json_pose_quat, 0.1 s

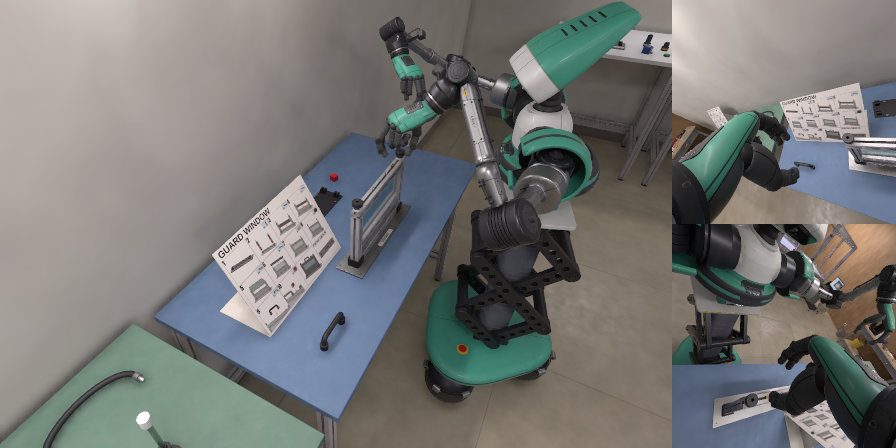R 416 -102 1211, -6 7 -100, -66 75 9, 44, tips 15 17 124, 24 76 126, 6 76 126, -10 40 66, -21 39 59. L 412 313 1262, 11 3 -99, -94 -33 -11, 44, tips 15 -17 125, 24 -76 126, 7 -76 125, -10 -40 66, -22 -40 59. Base. Camera 330 1205 1791, 19 -73 -65, -97 -25 -1
{"right": {"position": [0.416, -0.102, 1.211], "rotation": [0.015, 0.353, -0.935, -0.041], "gripper": 0.044, "thumb": [0.015, 0.017, 0.124], "index": [0.024, 0.076, 0.126], "middle": [0.006, 0.076, 0.126], "ring": [-0.010, 0.040, 0.066], "little": [-0.021, 0.039, 0.059]}, "left": {"position": [0.412, 0.313, 1.262], "rotation": [0.043, -0.816, 0.576, -0.034], "gripper": 0.044, "thumb": [0.015, -0.017, 0.125], "index": [0.024, -0.076, 0.126], "middle": [0.007, -0.076, 0.125], "ring": [-0.010, -0.040, 0.066], "little": [-0.022, -0.040, 0.059]}, "base": [0.000, 0.000, 0.000]}

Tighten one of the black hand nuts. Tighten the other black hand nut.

{"right": {"position": [0.423, -0.085, 1.190], "rotation": [0.008, 0.460, -0.887, -0.025], "index": [0.024, 0.077, 0.126]}, "left": {"position": [0.428, 0.300, 1.249], "rotation": [0.034, -0.881, 0.472, -0.017], "little": [-0.021, -0.040, 0.059]}}
